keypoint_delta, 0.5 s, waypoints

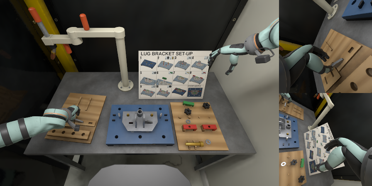R 315 338 398, 0 100 -1, -65 1 76, 60, tips 13 3 104, 18 76 105, 3 76 105. L -339 611 325, -26 97 3, -11 0 -99, 24, tips 12 -21 105, 20 -57 106, 5 -58 105. Base. Head 0 50. Camera 691, 0 78 62, 100 0 0

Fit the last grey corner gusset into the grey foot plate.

R500500500497500503503500496t500500500i500500500m500500500 L502543501501500502499500494t500500500 B500500500
